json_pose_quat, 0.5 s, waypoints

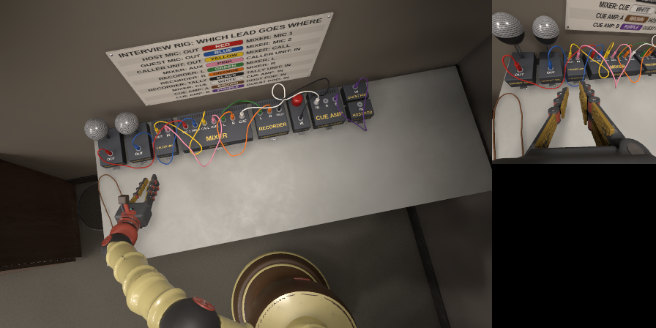R 471 569 142, 76 -1 -65, 13 -98 17, 24. Base. Camera 327 219 1294, 21 3 -98, 11 -99 -1
{"arm": {"position": [0.471, 0.569, 0.142], "rotation": [0.050, 0.903, 0.093, 0.417], "gripper": 0.024}, "base": [0.000, 0.000, 0.000]}

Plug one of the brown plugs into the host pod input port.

{"arm": {"position": [0.300, 0.619, 0.132], "rotation": [0.023, 0.982, 0.137, 0.125]}}
